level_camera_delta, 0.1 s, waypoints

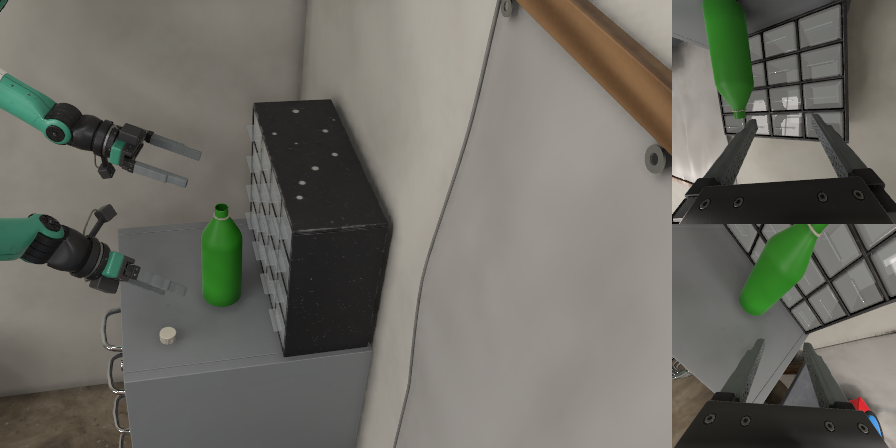R -206 940 949, 74 62 26, 64 -54 -54, 56. L -204 846 1183, 96 23 -13, 14 0 99, 80. Base. Camera 1916, 6 63 78, 100 -9 0

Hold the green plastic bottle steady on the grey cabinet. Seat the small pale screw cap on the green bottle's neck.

R495527500523532523500 L509510456500513501500 B499499500
